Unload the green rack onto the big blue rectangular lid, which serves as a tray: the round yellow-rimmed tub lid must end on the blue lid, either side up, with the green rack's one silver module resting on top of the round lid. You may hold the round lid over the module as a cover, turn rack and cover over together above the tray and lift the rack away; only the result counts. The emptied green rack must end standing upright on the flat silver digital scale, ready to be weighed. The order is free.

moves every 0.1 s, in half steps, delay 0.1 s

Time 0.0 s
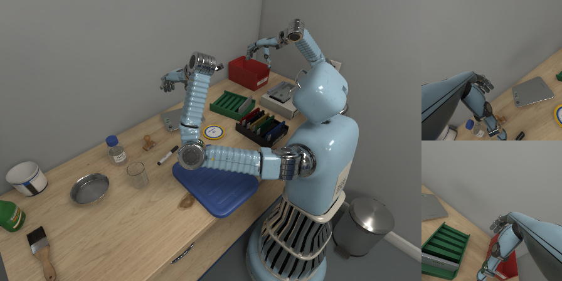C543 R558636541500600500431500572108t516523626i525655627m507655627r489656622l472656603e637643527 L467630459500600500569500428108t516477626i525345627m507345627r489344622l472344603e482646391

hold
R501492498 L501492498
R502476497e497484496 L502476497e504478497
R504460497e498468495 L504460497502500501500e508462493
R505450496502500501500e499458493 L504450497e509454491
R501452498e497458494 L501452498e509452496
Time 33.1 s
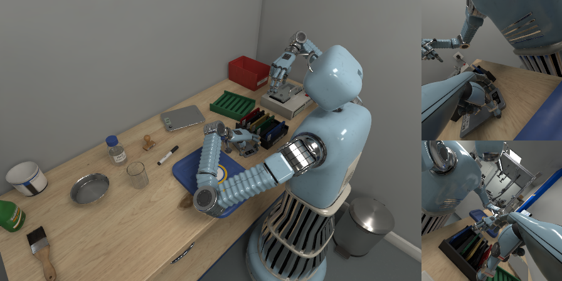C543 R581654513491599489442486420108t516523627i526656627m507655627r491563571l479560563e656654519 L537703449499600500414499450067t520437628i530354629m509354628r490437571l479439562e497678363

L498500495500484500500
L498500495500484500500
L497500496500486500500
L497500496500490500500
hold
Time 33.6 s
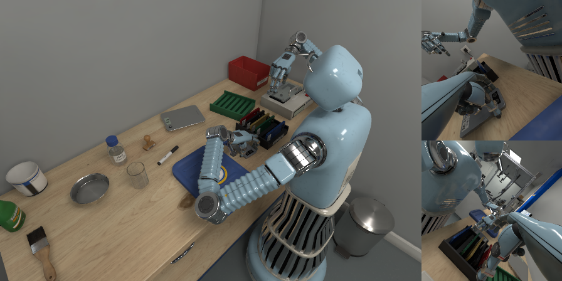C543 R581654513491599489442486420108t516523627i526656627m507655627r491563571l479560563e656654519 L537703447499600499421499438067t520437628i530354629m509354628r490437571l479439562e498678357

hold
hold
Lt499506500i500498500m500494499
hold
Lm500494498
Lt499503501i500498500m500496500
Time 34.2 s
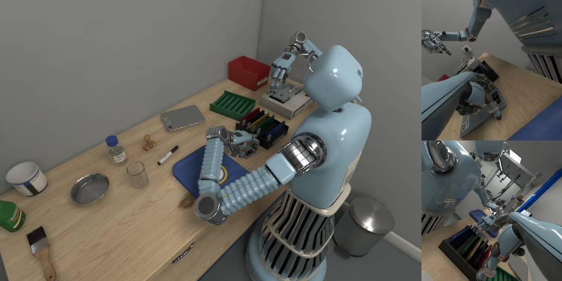C543 R581654513491599489442486420108t516523627i526656627m507655627r491563571l479560563e656654519 L537703447499600499421499438076t519442628i530352629m509348627r490437571l479439562e498678357

Lt500500501m500499501
Lt500499500i500498500
Lt500500499i498498499m499502500
Lt500501500i497498499m498501500
Lt500502500
Lt500502500i497499499m498500500
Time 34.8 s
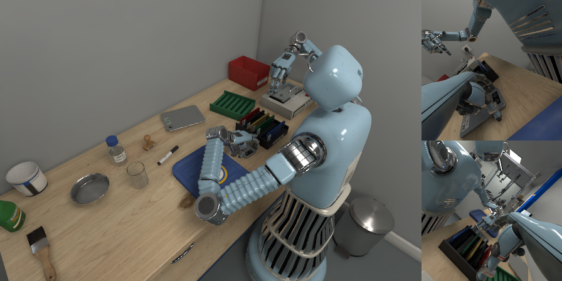C543 R581654513491599489442486420108t516523627i526656627m507655627r491563571l479560563e656654519 L537703447499600499421499438079t519443628i528349628m508348628r490437571l479439562e498678357

Li497499499
hold
L499498502t500501500
L492498509
L484498521
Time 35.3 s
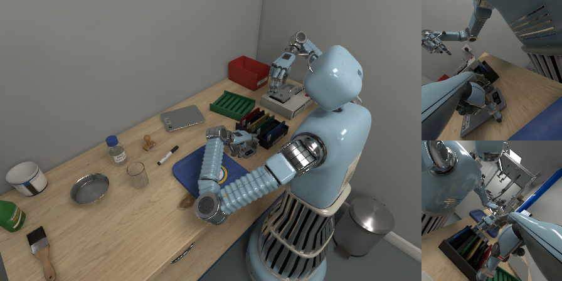C543 R581654512491599489442486420108t516523627i526656627m507655627r491563571l479560563e656654519 L536703448499600499421499438081t519445628i525348628m506348628r490437571l479439562e498678358

L476498535500502500500
L472500542
L475502536
L481502526
L489500512502500501500
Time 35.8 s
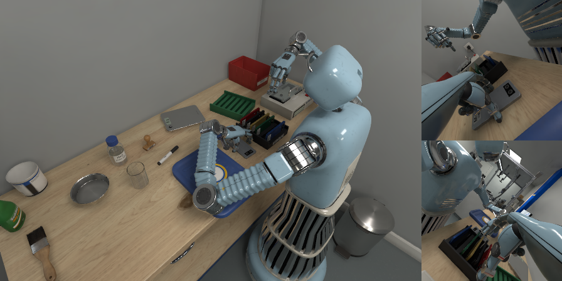C543 R581654513491599489442486420108t516523627i526656627m507655627r491563571l479560563e656654519 L530704458500600499421499439082t519446628i525348628m506348628r490437571l479439562e496678368

hold
Lm500500499
hold
Lt500496499i500502500m500505500
Lt500497501i501507502m501506501
Lt501490500i503507502m501506501
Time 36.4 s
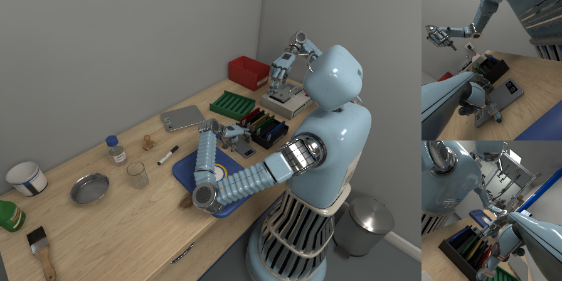C543 R581654513491599489442486420108t516523627i526656627m507655627r491563571l479560563e656654519 L529703458499600500421499439078t519444628i525349628m506350627r490437571l479439562e496678368

Lt501490500i502507502m502506501
Lt501490500i502507502m501506501
Lt501490499i502507502m501506501
Lt501490499m501507501
hold
hold
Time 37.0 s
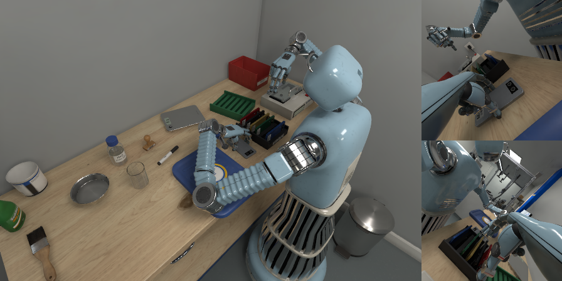C543 R581654513491599489442486420108t516523627i526656627m507655627r491563571l479560563e656654519 L529703458499600500421499439067t520438629i529354629m509354628r490437571l479439562e496678368

hold
L499488497
L497476496
L496462495
L493456492
L493462492
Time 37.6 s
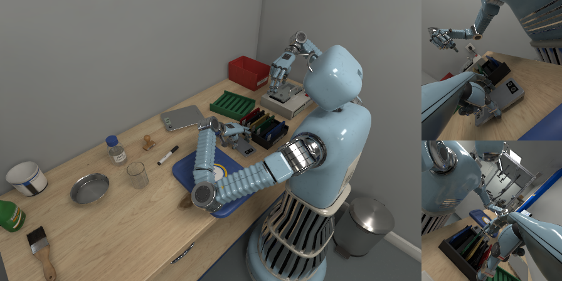C543 R581654513491599489442486420108t516523627i526656627m507655627r491563571l479560563e656654519 L528697457499600500421499439067t520438629i529354630m510354628r490437571l479439562e494675368

L496472495
L498484499
L500494500
hold
hold
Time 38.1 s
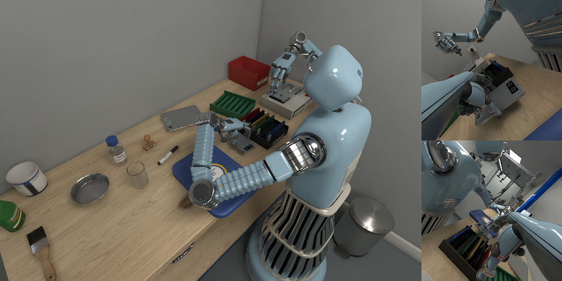C543 R581654513491599489442486420108t516523627i526656627m507655627r491563571l479560563e656654519 L527692456499600500421499439067t520438629i529354630m510354628r490437571l479439562e493673368

L490498485
L481496469500498500500
L469496448500496500500
L458494431500496500500
L453494424500496500500
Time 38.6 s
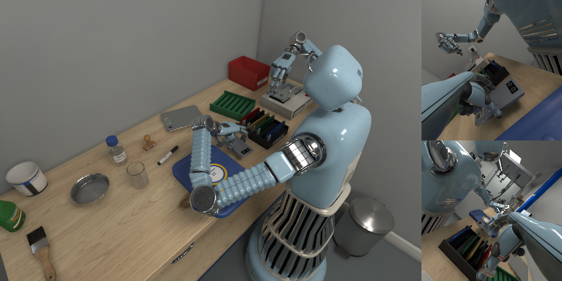C543 R581654513491599489442486420108t516523627i526656627m507655627r491563571l479560563e656654519 L520692446499600500422499437067t520438629i529354630m510354628r490437571l479439562e495670356

L452494423500494500500
L452494423498494499500
L452494423498496499500
L451496427498496499500
L452498434497496501500
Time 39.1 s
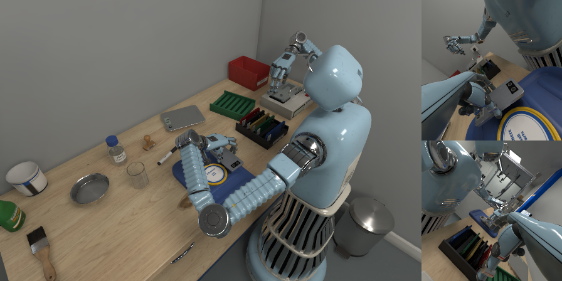C543 R581654513491599489442485420108t516523627i526656627m507655627r491563571l479560563e656654519 L508690426500600501425501434067t520438629i529354630m510354628r490437571l479439562e501665339

L451502440
L454506447e513488477
L462506458e506486485
L473504471
L484502487
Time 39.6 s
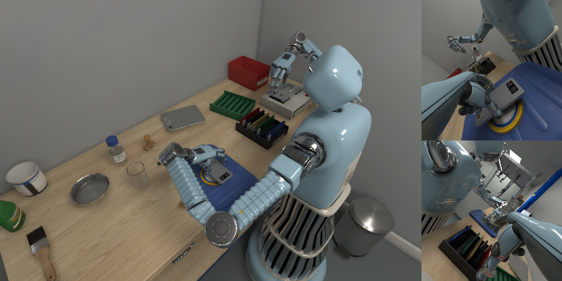C543 R581654512491599489442486420108t516523627i526656627m507655627r491563571l479560563e656654519 L496691412500600501426500432067t520438629i529354630m510354628r490437571l479439562e506662331

hold
L500500500
hold
L501500498
L500508500
L502516501
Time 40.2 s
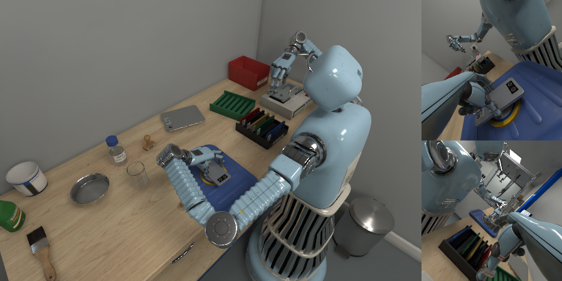C543 R581654513491599489442486420108t516523627i526656627m507655627r491563571l479560563e656654519 L495693411499600500426499433067t520438629i529354630m510354628r490437571l479439562e506662331

L502518501
L502518501
hold
L500502500
hold
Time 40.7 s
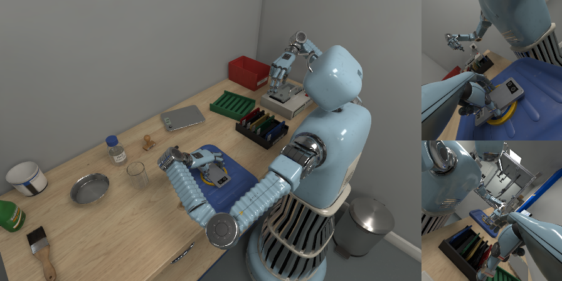C543 R581654513491599489442486420108t516523627i526656627m507655627r491563571l479560563e656654519 L495696411499600500426499433067t520438629i529354630m510354628r490437571l479439562e506664331

hold
Lt498509500i500498500m500494499
Lt498510500i499498500
Lt498510500m500494499
L501502498t499507499i499498500m500496499
Lm500498500
Li500499500m500499501
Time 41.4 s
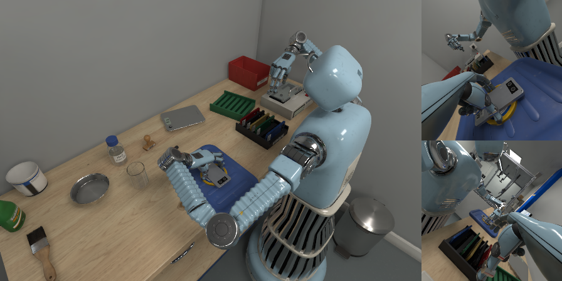C543 R581654512491599489442486420108t516523627i526656627m507655627r491563571l479560563e656654519 L495696411499600500426500433083t518449628i528352629m510347627r490437571l479439562e506664331

Li501499501
Lt500499500i502499501
Li503499500
Li503498500
Li502497499
hold
L500498500i498497499
L499486502i497497500
L501472503i497499500
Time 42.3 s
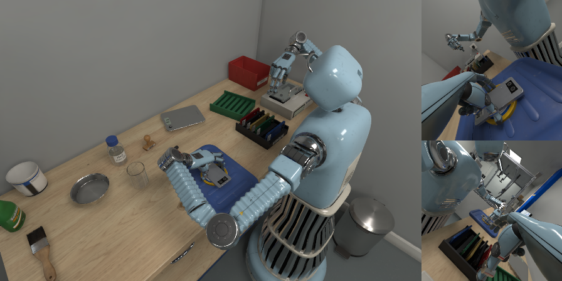C543 R581654513491599489442486420108t516523627i526656627m507655627r491563571l479560563e656654519 L495696411499600500426500433086t518449628i531346629m510346628r490437571l479439562e506664331

L501458503t500499500i497500499m498500500
L498448503t500498500i497499499
L498454503i497499499m498500500
L499468502i498500499m499500499
L500484500m499500499
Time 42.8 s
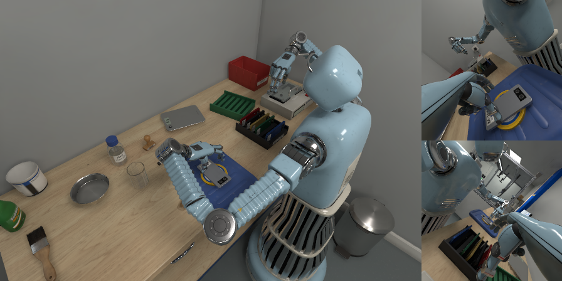C543 R581654513491599489442486420108t516523627i526656627m507655627r491563571l479560563e656654519 L495685412499600500426499433086t518448628i526345628m508346628r490437571l479439562e503659332

hold
Li499501500
hold
L501498503t498494499i500506500m500506500
L505496516501498498500t498488499i501512500m500512500
L507494533504498497500t499489499i501512500m500512500
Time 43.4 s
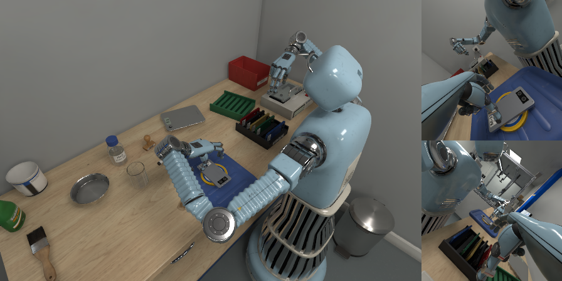C543 R581654512491599489442486420108t516523627i526656627m507655627r491563571l479560563e656654519 L495683414500600500427500432073t516442627i525352628m507352627r490437571l479439562e503659333

L511490559506498494500t500495499i500512499m500512500
L515484579508498493500t500497499i500512500m500512500
L515482591509496491500t500499500i500512500m500512500
L518482599510496490500i500513500m500512500
L519484602512496491500i500512500m500512500e473520572
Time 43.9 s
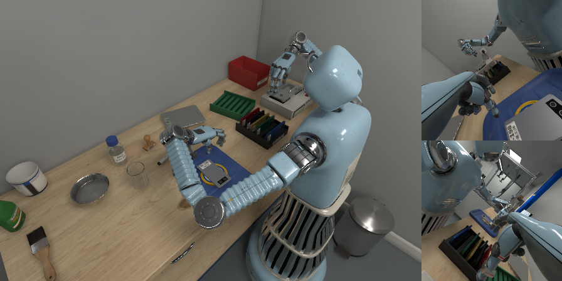C543 R581654513491599489442486420108t516523627i526656627m507655627r491563571l479560563e656654519 L499679433506600506428508431048t516435627i525370627m507370627r490437571l479439562e497661344

L518486604512494491500i500512500m500512500e479518571
L518488604512494491500i500511500m500512500
L519490602514496492500t500495499i500502500m500501500r500500499l501500499
L519492602514494492500t500499500i500504500m500504500r500499500l501500500
L519494602512494491500t500495500i500503500m500503500r500500499l501500499
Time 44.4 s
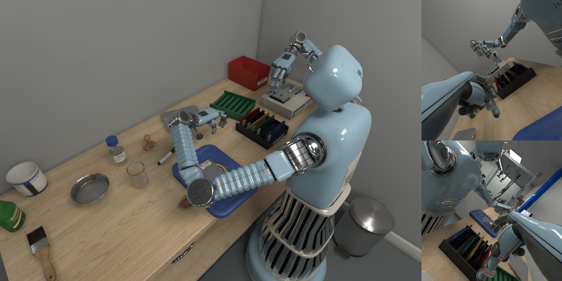C543 R581654513491599489442486420108t516523627i526656627m507655627r491563571l479560563e656654519 L504676462514598516432521430033t516433626i525384627m507383627r490437571l479439562e491667365

L519496602512494491500t500502500i500503500m500504500r500500501l501500501
L518498604515494490500
L518502604515494490500
L519504602512494491500
L519506602512494491500t500501500
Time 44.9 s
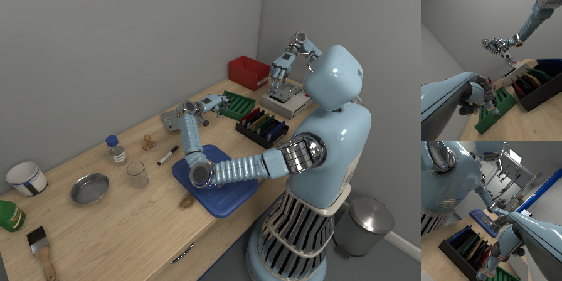C543 R581654513491599489442486420108t516523627i526656627m507655627r491563571l479560563e656654519 L510676495524593527438537430030t516434626i525387627m507387627r491437572l480439563e493674393

L519508602515494490500
L517508597515494490500e526508572
L516508587511494492500
L511506563507494495500
L507506541506496497500
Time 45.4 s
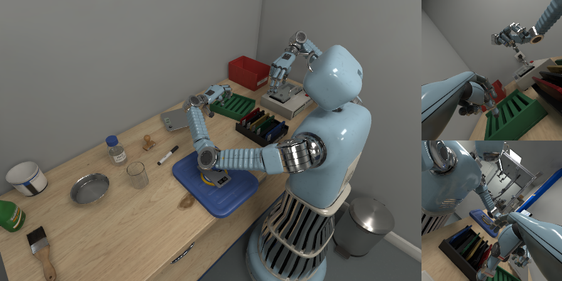C543 R581654513491599489442486420108t516523627i526656627m507655627r491563571l479560563e656654519 L515677519531588537445548432031t516434626i525387627m507387627r491437572l480439563e500675412

L503502520
hold
hold
hold
hold
